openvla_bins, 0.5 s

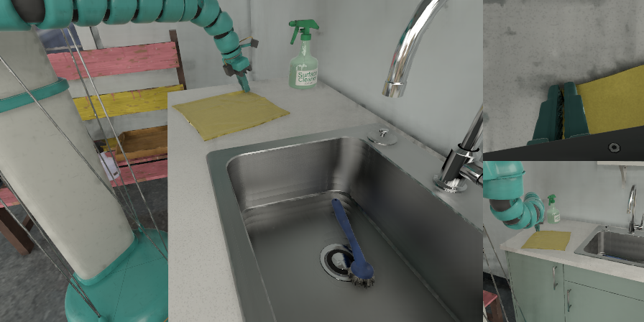R 16 -272 949, 34 65 67, 52 47 -72, 5. Camera 510, -5 -82 -57

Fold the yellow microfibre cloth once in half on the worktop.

130 102 100 128 128 128 15
